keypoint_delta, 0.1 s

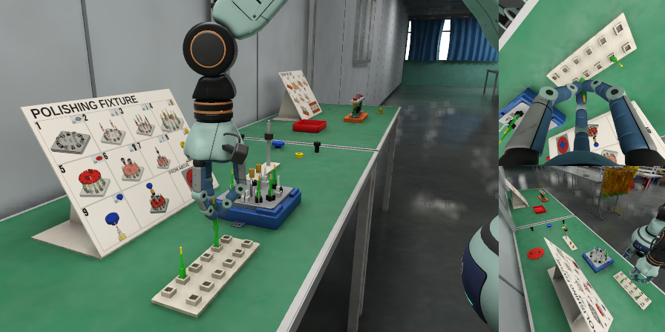R -56 241 558, -1 100 0, -100 -1 3, 1, tips 0 -7 146, 9 4 147, -9 4 147. Base. Camera 347, 0 29 96, 100 0 0

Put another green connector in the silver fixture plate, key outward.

R504496546497499503507499497t500503499i495498497m505498497
